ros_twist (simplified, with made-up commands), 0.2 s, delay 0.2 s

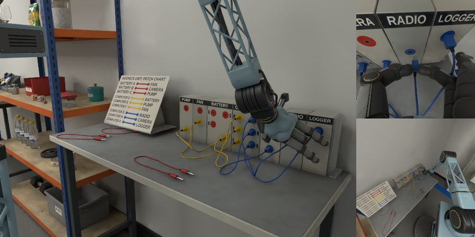R 493 -782 109, 65 -41 -64, -53 -84 -1, 8, tips 0 -18 158, 30 99 175, 0 14 160, -30 93 177. Base. Camera -469 -713 412, 92 31 -24, 32 -95 -1

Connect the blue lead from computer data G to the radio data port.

twist: {linear: {x: 0.040, y: 0.015, z: -0.006}, angular: {x: 0.00, y: 0.00, z: 0.00}}
gripper: {position: 0.000}
thumb: {thumb_x: 0.000, thumb_y: -0.008, thumb_z: 0.005}
index: {index_x: 0.000, index_y: 0.000, index_z: 0.000}
middle: {middle_x: 0.000, middle_y: 0.012, middle_z: 0.010}
ring: {ring_x: 0.000, ring_y: 0.020, ring_z: -0.008}
cmd_vel: {linear: {x: 0.000, y: 0.000}, angular: {z: 0.00}}
